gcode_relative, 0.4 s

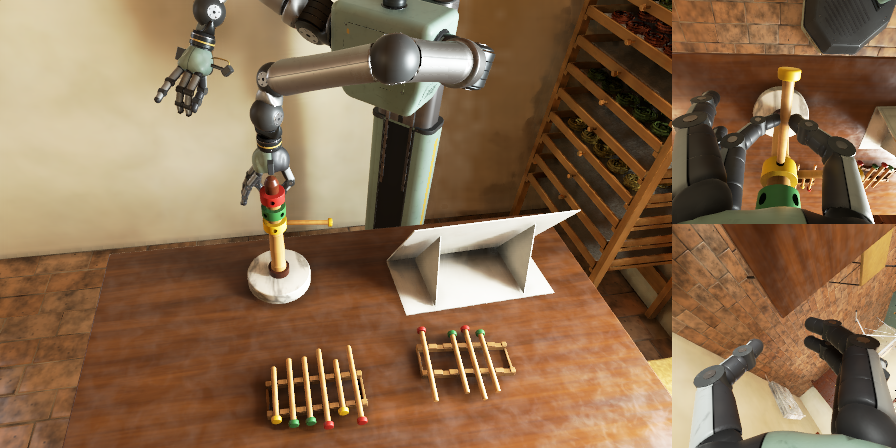R 537 -295 403, 50 0 -87, 82 31 47, 48, tips 0 -34 145, 23 32 146, 0 31 147, -23 102 129. L 505 -53 221, -1 0 -100, -66 75 1, 7, tips 0 14 144, 23 -78 145, 0 -10 146, -23 -78 145. Base. Camera 1223 644 1036, -60 -42 -68, -59 81 2

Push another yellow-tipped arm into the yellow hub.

T1 G91 G1 X0.0 Y0.0 Z0.0 A0.0 B0.0 C0.0 S47.7
T2 G91 G1 X6.4 Y4.5 Z-0.2 A0.0 B0.0 C0.0 S0.0
